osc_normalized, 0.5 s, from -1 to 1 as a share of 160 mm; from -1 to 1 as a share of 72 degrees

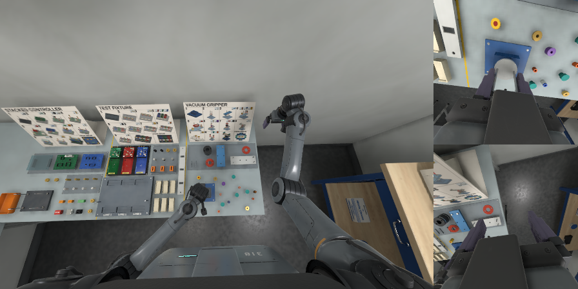R 552 -327 258, 0 0 -100, 0 -100 0, 94. L 212 75 102, 0 0 -100, -3 -100 0, 47. Base. Camera 212 -2 980, 31 -1 -95, -3 -100 0

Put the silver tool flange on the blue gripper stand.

[0.000, 0.000, 0.000, 0.000, 0.000, 0.000, -1.00, 0.012, 0.000, -0.027, 0.000, 0.000, 0.008, 0.23, 0.000, 0.000, 0.000]
